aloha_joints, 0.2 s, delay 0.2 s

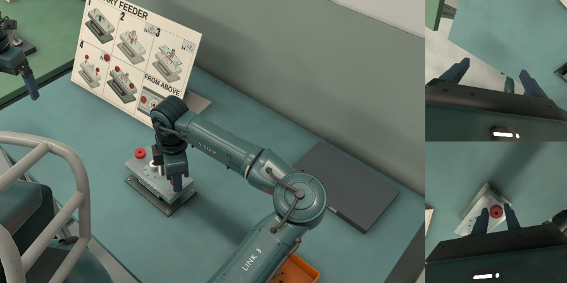R joints 112 26 -94 100 -69 92 -48, 417 -64 87, 0 0 -100, -84 -54 0, 34. L joints -31 133 36 77 126 -95 13, 473 396 179, 0 0 -100, 0 -100 0, 110. Torso joints 255. Base. Camera -116 -350 874, 63 23 -74, 35 -94 0
[-0.546, 2.325, 0.629, 1.338, 2.194, -1.654, 0.227, 1.00, 1.958, 0.454, -1.642, 1.753, -1.211, 1.604, -0.843, 0.31, 0.255, 0.000, 0.000, 0.000]

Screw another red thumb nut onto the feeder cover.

[-0.547, 2.324, 0.629, 1.340, 2.193, -1.652, 0.228, 1.00, 1.885, 0.456, -1.555, 1.752, -1.263, 1.666, -1.701, 0.31, 0.256, 0.000, 0.000, 0.000]
